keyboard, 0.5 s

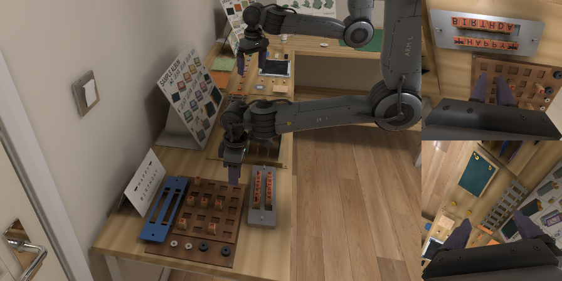R 150 526 1220, 0 100 0, -84 0 -55, 94. L 58 654 723, 0 100 0, -25 0 -97, 24. Base. Camera 735, -1 58 81, 100 2 0

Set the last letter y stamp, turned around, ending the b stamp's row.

L> a24 w11 q20
